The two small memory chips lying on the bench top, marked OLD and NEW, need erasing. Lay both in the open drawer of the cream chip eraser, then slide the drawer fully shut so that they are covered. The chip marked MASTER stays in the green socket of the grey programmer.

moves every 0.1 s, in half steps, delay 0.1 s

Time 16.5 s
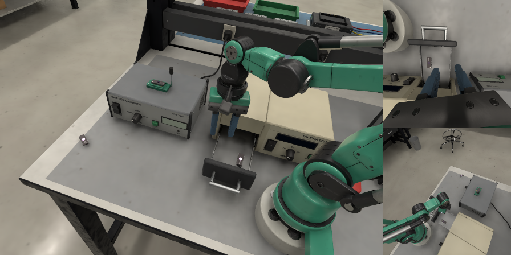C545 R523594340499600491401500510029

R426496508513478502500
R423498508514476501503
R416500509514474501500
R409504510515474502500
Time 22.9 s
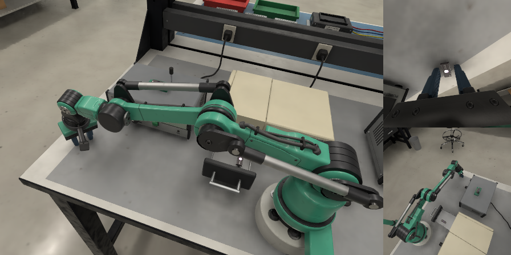C545 R437624357480594528419500441022

R500500500500500500496
hold
R500500500500500500496
hold
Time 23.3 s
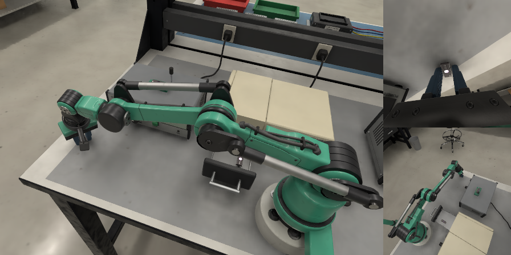C545 R437624357480594528419500441015

R500500500500500500496
hold
R500500500500500500496
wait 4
R501496499
R501492499
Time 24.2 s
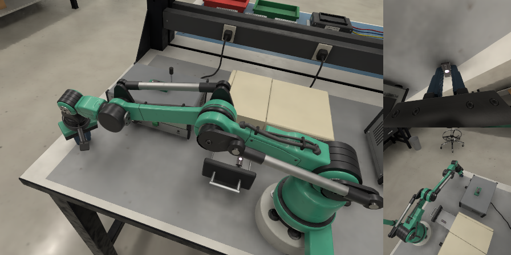C545 R437624357480594528419500441015

R504488499
R507484496
R510478496500502500500
R512474495500504500500
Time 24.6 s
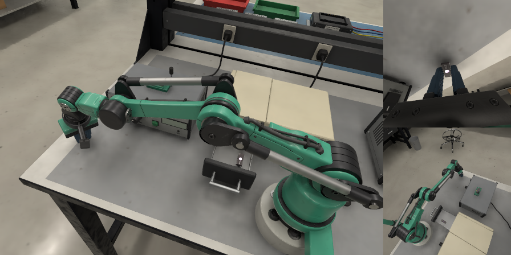C545 R438621356480594528419500442015

R516470494500504500500
R520468492500504500500
R526466493500506500500
R529466493500508500500
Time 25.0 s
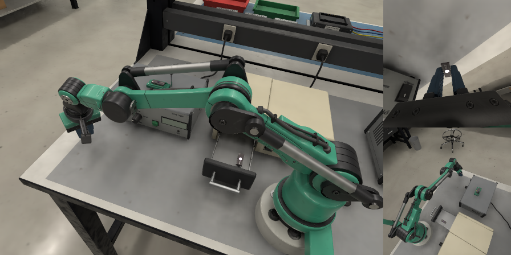C545 R442615355481594529417500444015

R534466493500512500500
R540468493500514500500
R547468492500514500500
R551470491500516500500
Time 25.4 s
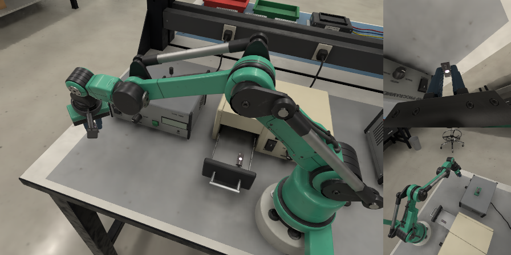C545 R449607353483594530413500452015

R556474489499518499500
R563476488499520499500
R568478489500522500500
R570482487500524500500
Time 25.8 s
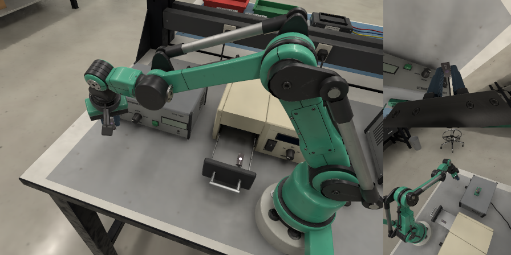C545 R462602351487594532407500464015

R573486487500524500500
R577488489500524500500
R583488489499526499500
R585490489500528497500
